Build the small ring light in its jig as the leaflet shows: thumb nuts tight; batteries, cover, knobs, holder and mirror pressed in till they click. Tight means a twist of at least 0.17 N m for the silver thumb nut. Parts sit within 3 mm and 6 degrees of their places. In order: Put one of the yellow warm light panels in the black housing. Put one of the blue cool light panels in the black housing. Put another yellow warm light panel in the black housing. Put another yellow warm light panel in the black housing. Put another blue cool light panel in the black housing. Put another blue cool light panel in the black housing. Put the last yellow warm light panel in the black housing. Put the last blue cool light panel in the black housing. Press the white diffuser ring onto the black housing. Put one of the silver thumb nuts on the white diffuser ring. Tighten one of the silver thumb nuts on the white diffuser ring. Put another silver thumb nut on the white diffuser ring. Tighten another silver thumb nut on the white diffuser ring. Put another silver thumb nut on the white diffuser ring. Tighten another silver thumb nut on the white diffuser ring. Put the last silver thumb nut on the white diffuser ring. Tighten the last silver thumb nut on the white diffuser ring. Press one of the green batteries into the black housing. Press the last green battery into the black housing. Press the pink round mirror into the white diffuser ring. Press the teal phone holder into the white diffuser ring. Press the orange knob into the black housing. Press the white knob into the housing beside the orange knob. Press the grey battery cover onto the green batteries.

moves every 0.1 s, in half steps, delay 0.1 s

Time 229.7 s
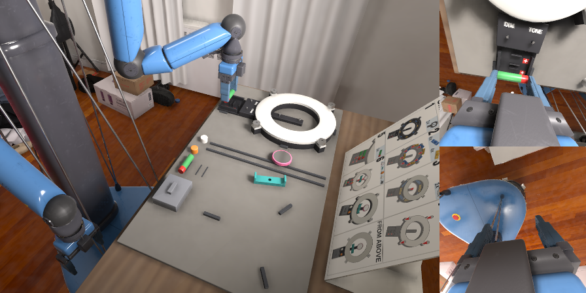C544 R406713356500600500453500412094e355598381 L510645472499600500461500408064e435608456

L500500500
hold
L499504499
L497508497
L497512497
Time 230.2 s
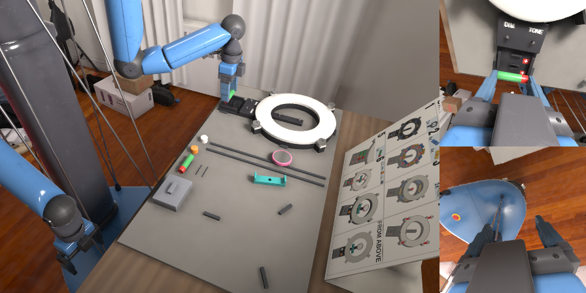C544 R406713356500600500453500412094e355598381 L510646472499600500461500408064e435608456

L500514500
L500516500
L500514500
L500510500
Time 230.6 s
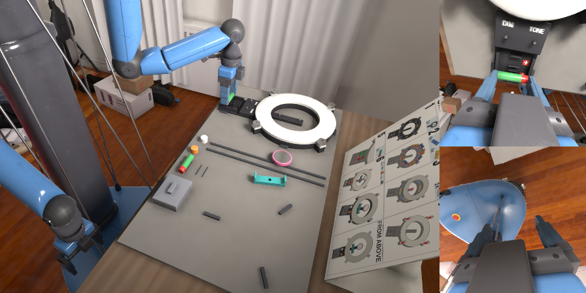C544 R406713356500600500453500412094e355598381 L510649471499600500461500408064e434608456

hold
L500504500
L500504500500500500500
L500504500500500500514
L500504500500500500508
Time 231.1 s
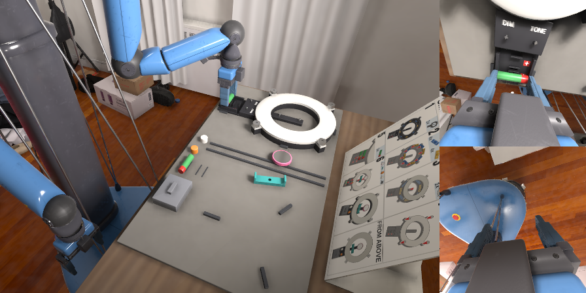C544 R406713356500600500453500412094e355598381 L510649471500600500461500408064e434608455

hold
hold
hold
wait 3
L500498500
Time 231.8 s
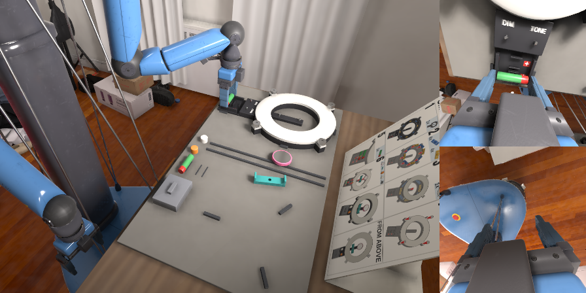C544 R406713356500600500453500412094e355598381 L510650471500600500461500408072e433608455

L500486500
L500476500500500500472
L500482500
hold
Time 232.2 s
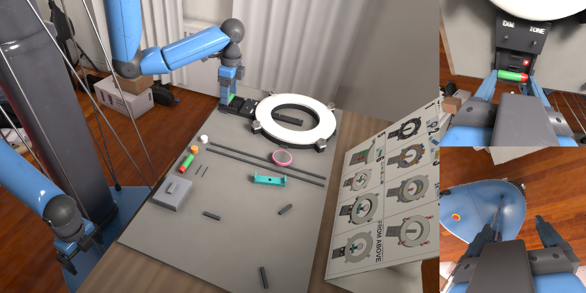C544 R406713356500600500453500412094e355598381 L510647471500600500461500408057e434608456

hold
hold
L500506500
L500512500
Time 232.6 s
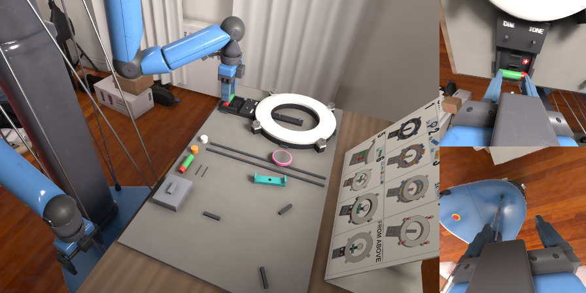C544 R406713356500600500453500412094e355598381 L510647471500600500461500408044e434608456

L497518500
L497520500
hold
L500512500
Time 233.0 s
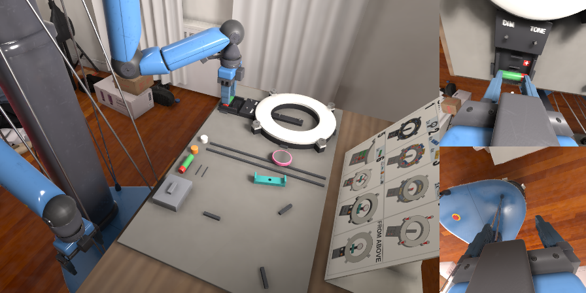C544 R406713356500600500453500412094e355598381 L510649471500600500461500408044e433608455

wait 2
L499504499
L499496499
L499488501
L500478500
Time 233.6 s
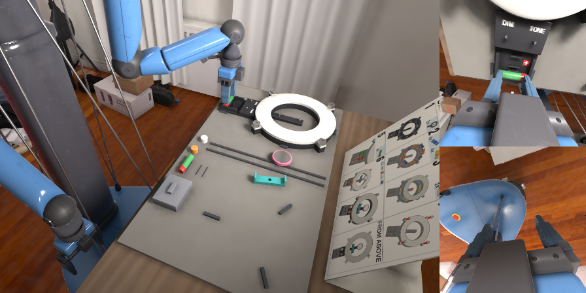C544 R406713356500600500453500412094e355598381 L510649471499600500461500408044e433608455

L496466490501500496500
L493460476500500494528
L487472446
L479486418
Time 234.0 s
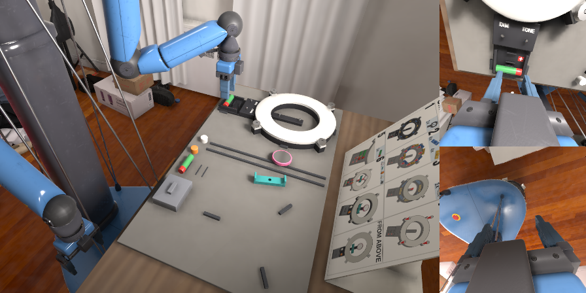C544 R406713356500600500453500412094e355598381 L509641467502600501462501408044e433608456

L476494406
L473498403497500500500
L470500401
L466502402
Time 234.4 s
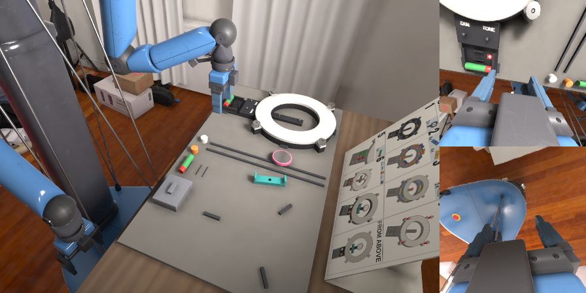C544 R406713356500600500453500412094e355598381 L503640447502600500461501408072e428607460

L465504403
L460502405496500501500
L458500405
L455498405
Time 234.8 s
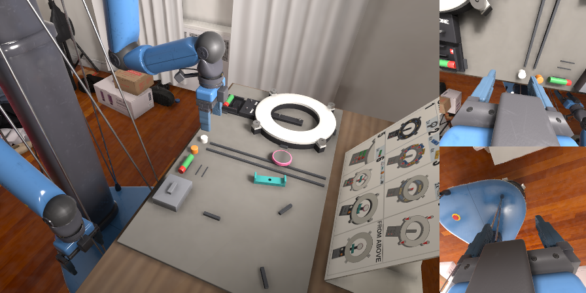C544 R406713356500600500453500412094e355598381 L496641428502600500461501408072e429607466

L450498406496500501500
L448502409
L449512413500500503500
L454522424503500506500
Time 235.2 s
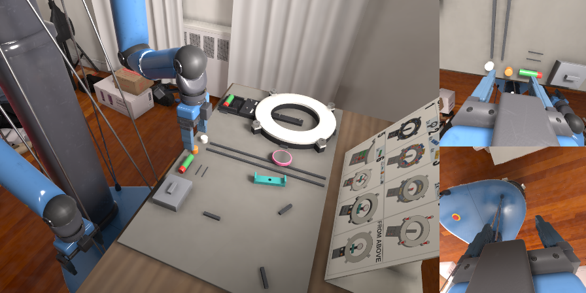C544 R406713356500600500453500412094e355598381 L484641406502600499461500408072e436608467

L472530452
L489532477
L496522493
hold
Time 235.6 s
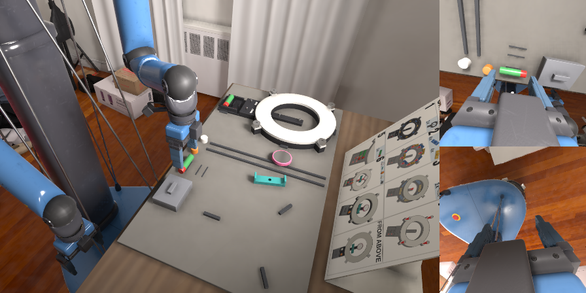C544 R406713356500600500453500412094e355598381 L479647396500600500461500408072e440608464

hold
hold
L501510499
L503522500
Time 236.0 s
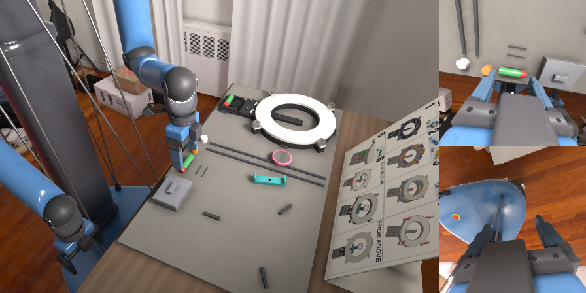C544 R406713356500600500453500412094e355598381 L478647397500600500461500408072e440608464

L501524501
L499520501
L499512499
hold
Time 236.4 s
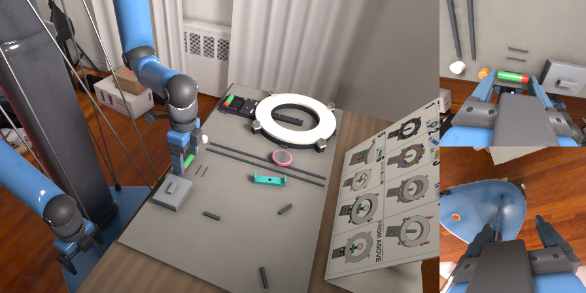C544 R406713356500600500453500412094e355598381 L479652397500600500461500408072e440608465

hold
L500500500500500500460
L500500500500500500460
L500500500500500500460
L500498500500500500460
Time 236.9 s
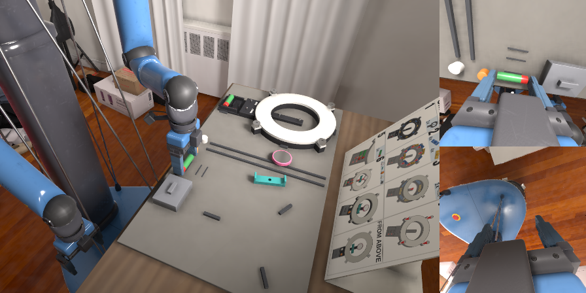C544 R406713356500600500453500412094e355598381 L479653396500600500461500408072e440608465

L500498500500500500490
L500500500500500500490
L500500500500500500490
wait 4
L500492500
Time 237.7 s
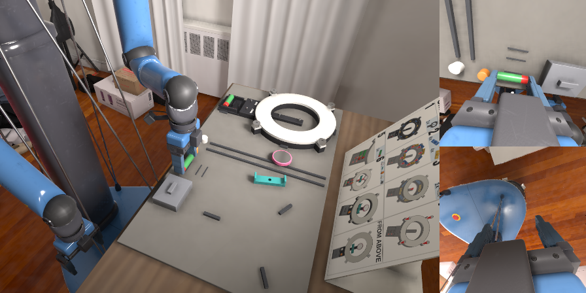C544 R406713356500600500453500412094e355598381 L479653396500600500461500408064e440608465

L500480500
L501464504
L505454511
L519460534499500499500
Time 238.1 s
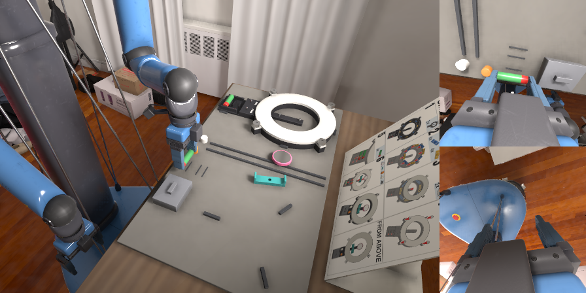C544 R406713356500600500453500412094e355598381 L479647397500600500461500408064e440608464

L533472560
L544486580
L548496590
L551500593503500500500
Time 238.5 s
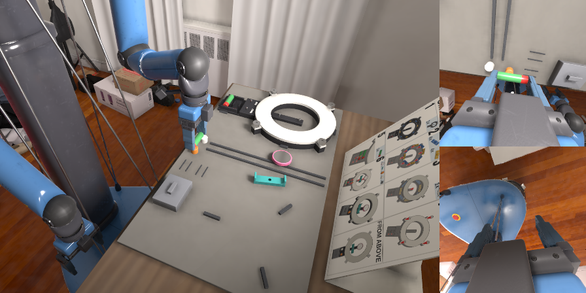C544 R406713356500600500453500412094e355598381 L487642411500600498461498408064e435608467

L552500591
L554500590
L552500591503500497500
L551498595
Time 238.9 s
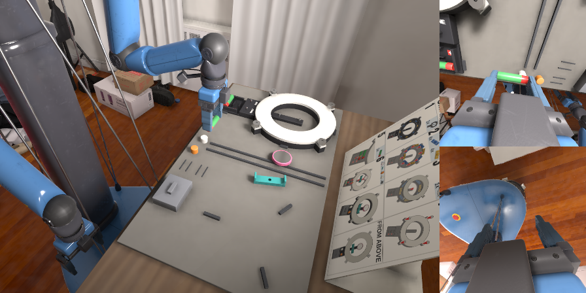C544 R406713356500600500453500412094e355598381 L498642431499600499461499408064e429607465

L550498597
L551500595503498497500
L551502593
L548504590
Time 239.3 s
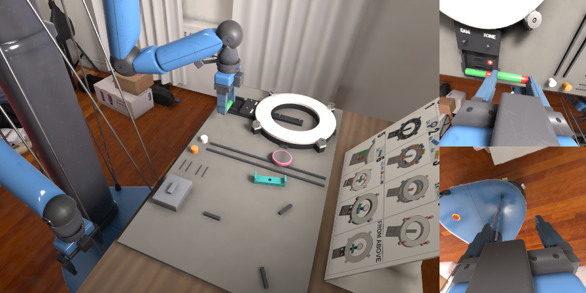C544 R406713356500600500453500412094e355598381 L509642452501600499462499407064e432608459

L544508583
L533516560501500501500
L521522533
L510516513
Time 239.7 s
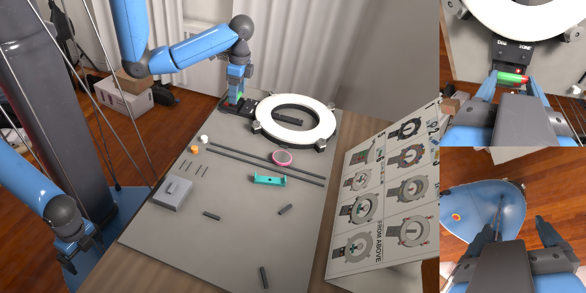C544 R406713356500600500453500412094e355598381 L516644466500600499462499407064e440608457

hold
hold
L499502501501502501500
L497506503
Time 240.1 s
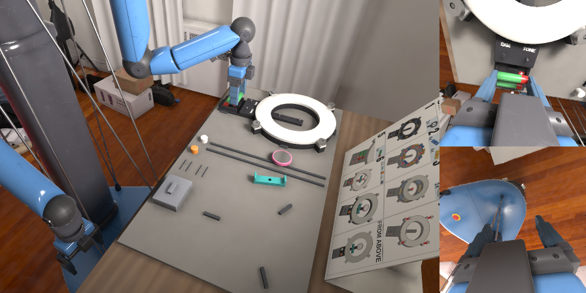C544 R406713356500600500453500412094e355598381 L517646468500600500462500408064e441608457

L500512503
L501516501
L500516500
L499514499
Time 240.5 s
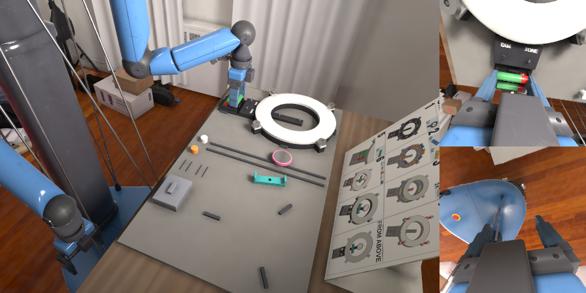C544 R406713356500600500453500412094e355598381 L517649468499600500461500408064e441608457

L499508499
hold
hold
L499504499500500500514
L499504499500500500508
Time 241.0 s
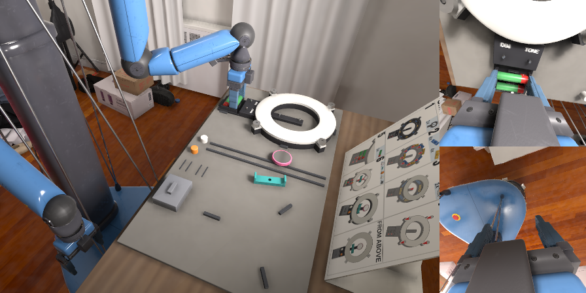C544 R406713356500600500453500412094e355598381 L517650468500600500461500408064e440608457

hold
hold
hold
L500500500
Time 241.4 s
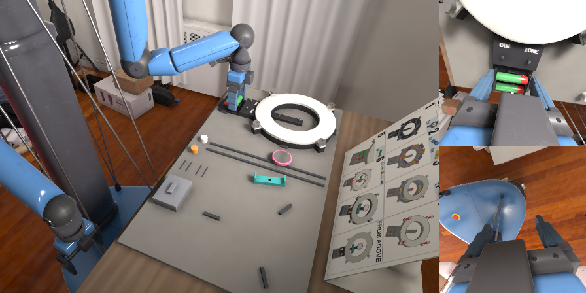C544 R406713356500600500453500412094e355598381 L517650468500600501461500408078e440608457

hold
hold
L500492500
L500480500
L500478500500500500472
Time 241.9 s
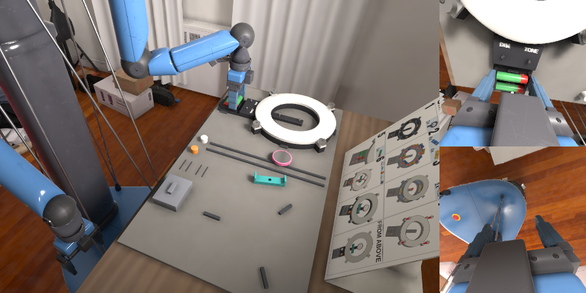C544 R406713356500600500453500412094e355598381 L517649468500600500461500408072e440608457

L500488500
hold
hold
hold
